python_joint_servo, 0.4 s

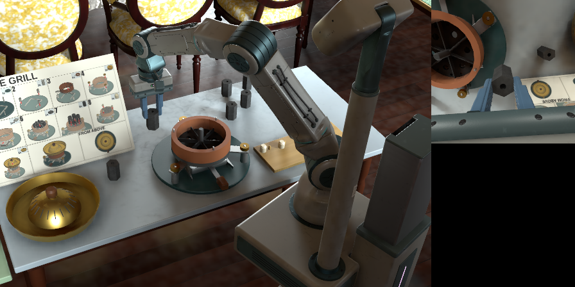R joints -47 30 -40 94 22 64 20, 556 160 198, 0 0 -100, 34 94 0, 31. Torso joints 481. Base. Camera -562 1065 1259, 53 -56 -63, -71 -71 3
arm.servo_j([-0.817, 0.531, -0.704, 1.638, 0.376, 1.112, 0.355])
arm.gripper.move(0.031)
torso.move(0.481)
base.move(0.000, 0.000, 0.000)

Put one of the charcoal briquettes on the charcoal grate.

arm.servo_j([-0.851, 0.368, -0.776, 1.918, 0.312, 0.982, 0.257])
arm.gripper.move(0.027)
